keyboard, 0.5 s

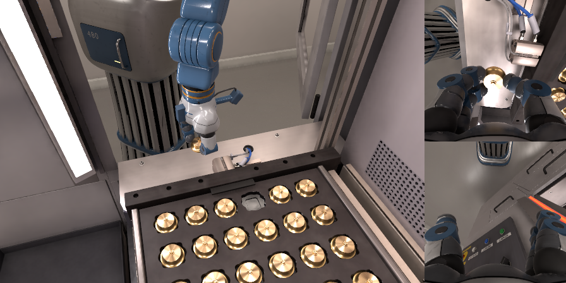R -452 193 652, 0 100 0, 87 0 -49, 115, tips 0 -72 116, 15 70 117, -15 70 117. L -34 431 468, -2 100 4, 43 5 -90, 23, tips 0 22 115, 16 -23 118, -16 -23 118. Camera 596, -1 68 73, 100 2 0

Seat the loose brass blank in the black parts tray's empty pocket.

L> d2 s3 q2 x15
